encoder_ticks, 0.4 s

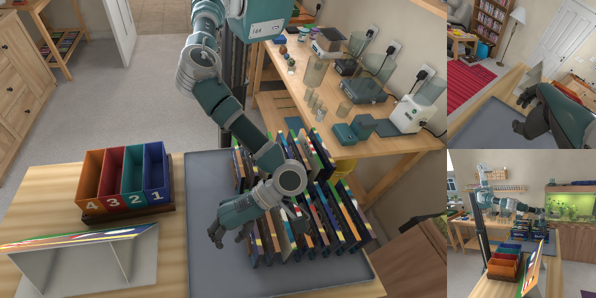R joints 82 31 -107 55 -127 93 -44, 663 -371 174, 14 -23 -96, -19 -96 20, 31, tips 15 24 124, 24 70 125, 6 70 125, -10 40 66, -21 39 59. Torso joints 845. Base. Camera 844 -474 757, -60 27 -76, 40 92 1
2980,2401,826,2679,598,3110,1545,31,15,24,124,24,70,125,6,70,125,-10,40,66,-21,39,59,845,0,0,2048

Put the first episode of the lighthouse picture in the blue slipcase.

2970,2275,871,2662,641,3170,1645,32,15,23,124,25,71,125,6,70,125,-10,40,66,-21,39,59,845,0,0,2048
